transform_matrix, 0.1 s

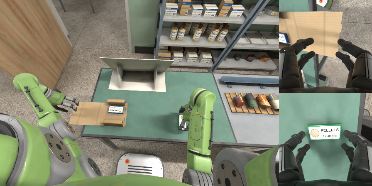R 356 -234 913, 0 0 -100, -99 16 0, 88, tips 18 -54 149, 18 49 150, -18 50 150, -18 -49 150. L 379 438 930, 0 -33 -94, -2 94 -33, 54, tips 18 35 146, 18 -35 146, -18 -35 146, -18 35 146. Base. Head 4 58. Camera 100 6 1595, 53 4 -85, 7 -100 0
right matrix: -0.156 -0.988 -0.002 0.356 -0.988 0.156 0.002 -0.234 -0.002 0.002 -1.000 0.913; gripper: 0.088; thumb: 0.018 -0.054 0.149; index: 0.018 0.049 0.150; middle: -0.018 0.050 0.150; ring: -0.018 -0.049 0.150
left matrix: -1.000 -0.022 -0.004 0.379 -0.020 0.943 -0.333 0.438 0.011 -0.333 -0.943 0.930; gripper: 0.054; thumb: 0.018 0.035 0.146; index: 0.018 -0.035 0.146; middle: -0.018 -0.035 0.146; ring: -0.018 0.035 0.146
base: 0.000 0.000 0.000
head: 0.071 1.014

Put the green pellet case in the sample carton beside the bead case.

right matrix: -0.156 -0.988 -0.002 0.357 -0.988 0.156 0.002 -0.234 -0.002 0.002 -1.000 0.913; gripper: 0.112; thumb: 0.018 -0.066 0.147; index: 0.018 0.066 0.147; middle: -0.018 0.066 0.147; ring: -0.018 -0.066 0.147
left matrix: -1.000 -0.023 -0.005 0.381 -0.020 0.943 -0.333 0.438 0.012 -0.332 -0.943 0.930; middle: -0.018 -0.034 0.146
